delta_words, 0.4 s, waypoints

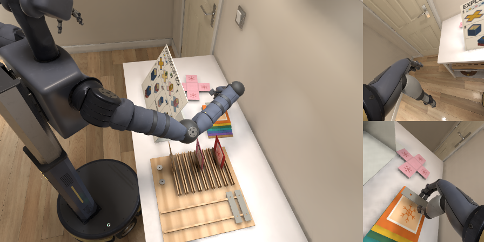R 251 916 871, -1 100 -1, -17 0 99, 22, tips 15 28 124, 24 66 125, 7 65 125, -11 43 56, -22 41 51. L -501 660 1096, 0 100 0, -66 0 -75, 96, tips 15 12 123, 21 -106 124, 4 -106 125, -13 -107 122, -28 -104 102. Base. Camera 1002, 5 78 63, 100 -6 0

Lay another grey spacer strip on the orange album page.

R left 10 down 22 away 26 tipaway 0 close 15t501508498i499496499m500496499r500500500l501500500 L right 0 B500500500
